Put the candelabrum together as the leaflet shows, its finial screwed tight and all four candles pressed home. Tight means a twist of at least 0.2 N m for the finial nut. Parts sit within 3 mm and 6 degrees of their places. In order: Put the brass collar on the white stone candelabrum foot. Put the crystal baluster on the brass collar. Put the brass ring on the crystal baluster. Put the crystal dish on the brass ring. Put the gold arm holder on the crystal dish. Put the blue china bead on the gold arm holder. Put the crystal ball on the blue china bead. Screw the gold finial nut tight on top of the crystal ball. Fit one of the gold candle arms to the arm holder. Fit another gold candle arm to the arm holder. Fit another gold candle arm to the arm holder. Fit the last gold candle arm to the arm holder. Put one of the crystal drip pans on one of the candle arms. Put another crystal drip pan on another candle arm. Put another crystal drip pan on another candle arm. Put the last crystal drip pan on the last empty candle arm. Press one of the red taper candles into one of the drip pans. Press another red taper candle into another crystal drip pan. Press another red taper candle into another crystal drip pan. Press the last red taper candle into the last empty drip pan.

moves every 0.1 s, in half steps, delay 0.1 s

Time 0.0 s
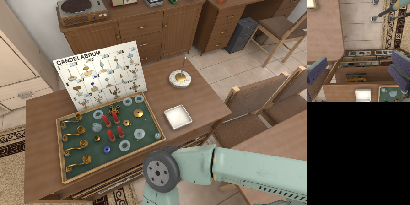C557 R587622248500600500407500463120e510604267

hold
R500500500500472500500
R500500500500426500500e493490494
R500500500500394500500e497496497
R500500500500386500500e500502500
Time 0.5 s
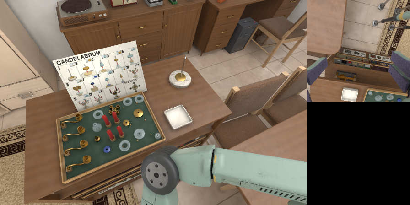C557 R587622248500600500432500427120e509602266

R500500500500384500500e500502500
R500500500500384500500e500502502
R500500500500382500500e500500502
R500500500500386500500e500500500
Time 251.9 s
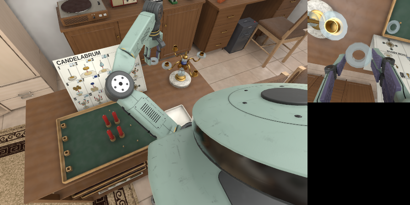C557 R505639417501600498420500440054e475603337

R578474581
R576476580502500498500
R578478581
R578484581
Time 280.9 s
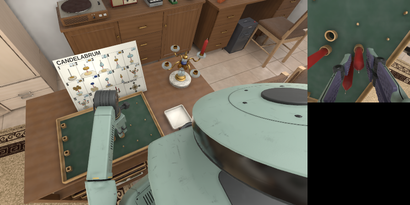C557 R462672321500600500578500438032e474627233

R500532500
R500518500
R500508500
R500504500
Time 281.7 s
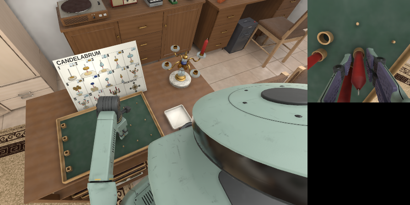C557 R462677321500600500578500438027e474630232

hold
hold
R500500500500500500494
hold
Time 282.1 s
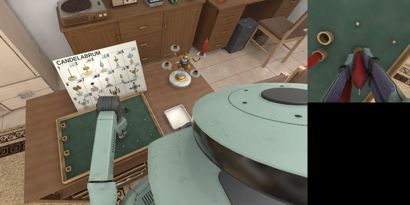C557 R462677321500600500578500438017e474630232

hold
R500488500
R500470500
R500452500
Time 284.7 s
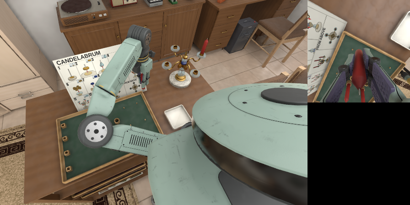C557 R492642378501600498578498438017e459606299

R550460591
R549462593
R549462593
R549462593e544500606
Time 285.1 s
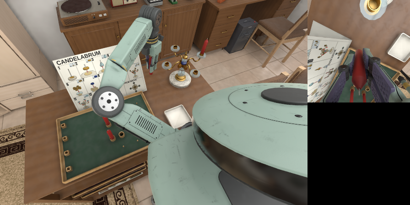C557 R502633398501600498578498438017e468600320

R548464588e547508603
R548468590500500498500
R552468591
R556472590
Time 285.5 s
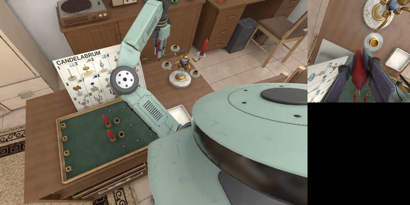C557 R512626416502600497578496438017e480600341

R558476591
R562482590
R566490588
R568504581
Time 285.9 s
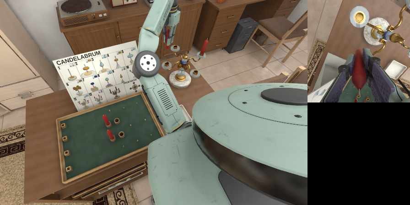C557 R525622434502600497578496438017e500600358

R565518576
R549530558
R526536532500500500500
R507530514
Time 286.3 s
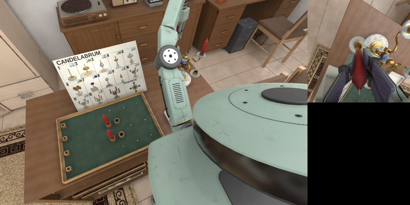C557 R536627446502600497578497438017e517604368

R499516504
hold
hold
hold
R500506500
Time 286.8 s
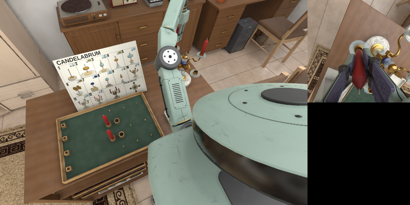C557 R536629447502600497578496438017e516605368

R500512500
R500514500
R498512500
R500518500
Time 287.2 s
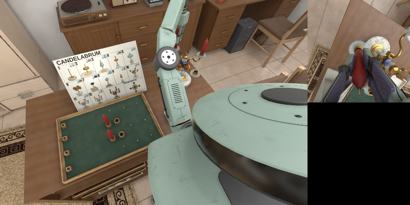C557 R536631447502600497578497438017e514606368

R500524500
R500526500
R500518498
R500514498
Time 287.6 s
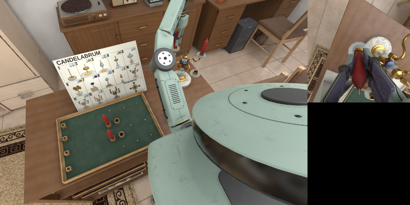C557 R536636447502600497578496438017e510607368

R500510500
R500504500
R500498498500500502500
R501496496502500502500
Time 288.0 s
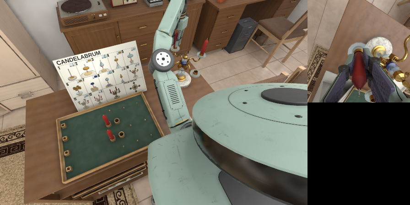C557 R536637446502600497578497438017e510607367

R501494496503500503500
R501494496504500501500
R502492498
hold
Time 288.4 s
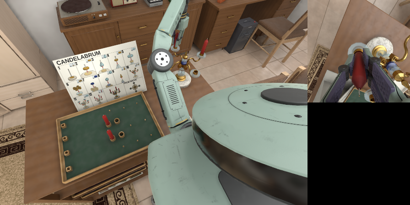C557 R536636446500600500578499438017e508606366

R500496500
hold
R500498498500500500500
hold
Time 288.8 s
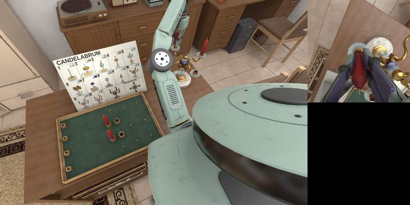C557 R536635446501600500578499438017e508606366

R500498500
hold
hold
R500504500
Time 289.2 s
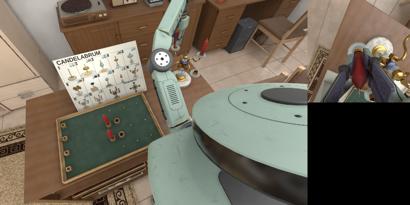C557 R536635446501600500578499438017e508606366

R500506500498500500500
R498506502496500499500
hold
R500502500498500500500
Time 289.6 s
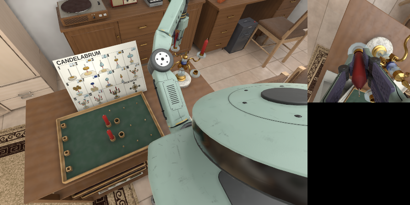C557 R536637446501600498578498438017e509607367

R500502500498500500515
hold
hold
hold
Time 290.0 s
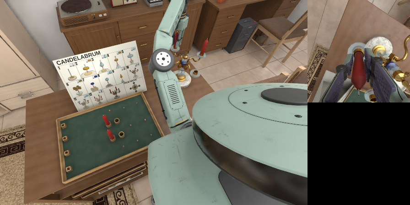C557 R536637446502600497578497438031e510607367

hold
hold
R497480495
R488464487
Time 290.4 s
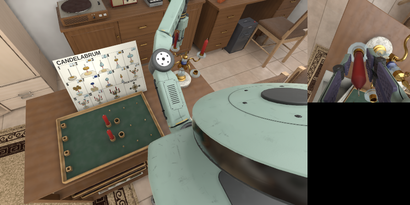C557 R536636446501600497578497438032e510607367

R471462465
R451478444
R438490429
R432498419500500500500
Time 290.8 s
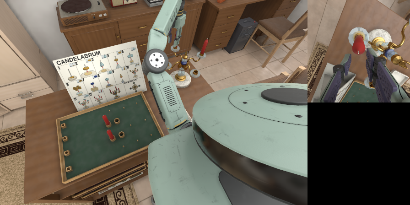C557 R527630436501600498578498438032e498603359

R429506415500500500500
R429512415e412492415
R426514416
R428514417
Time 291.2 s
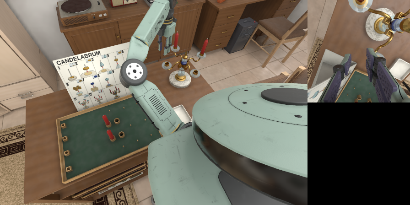C557 R513632419501600499578499438032e479601341

R430516417498500500500
R429516415
R427516414500500500500
R429514415
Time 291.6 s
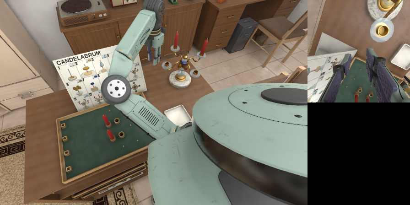C557 R498635401500600499578499438032e467603322

R430514417
R428516417
R428516417
R427516414
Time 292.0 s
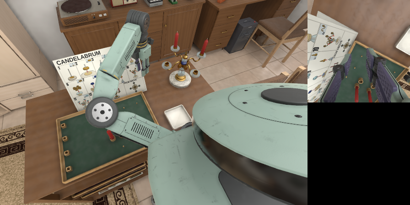C557 R484638384501600500578499438032e459608303

R428514417
R430514419500500500500
R430516417e502504400
R430516417e510498400
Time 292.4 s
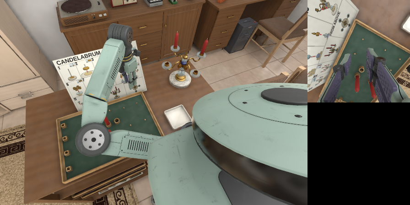C557 R469641367501600500578499438032e456613284

R430514417500500502500e512506408
R430516419e519504412
R432520419e522504417
R432522417e521512423
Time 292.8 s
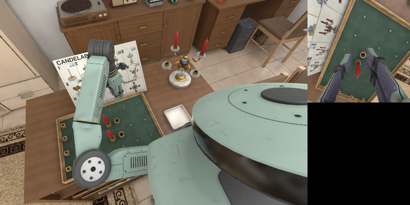C557 R455645350500600500578500438032e460614265

R435528424e526504428
R441534434e526504436
R461536454e515512458
R479536475
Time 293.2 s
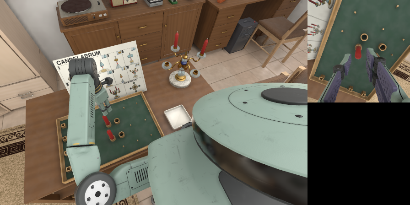C557 R444651336500600500578500438032e464616252

R493524492
hold
hold
hold
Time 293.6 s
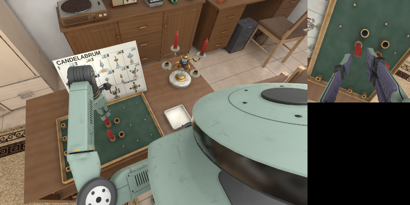C557 R443654335500600500578500438032e464618251

R500518502
R498538502
R498556502
R500566502
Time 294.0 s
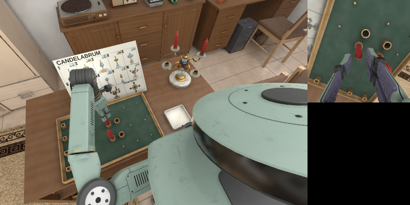C557 R443661336500600500578500438032e464621250

R500568500
R500564500
R500550500
R502536500
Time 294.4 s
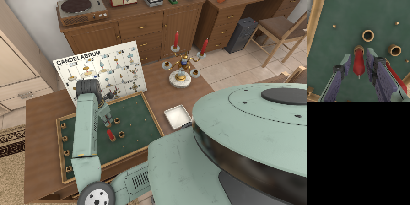C557 R443674336500600500578500438032e463627249

R500520500
hold
R500502500
R500500500500500500482
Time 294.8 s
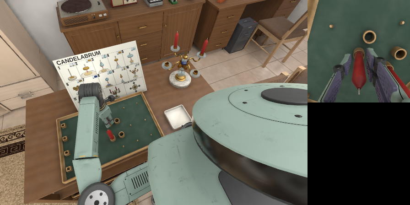C557 R443677336500600500578500438032e462629249

hold
hold
hold
hold
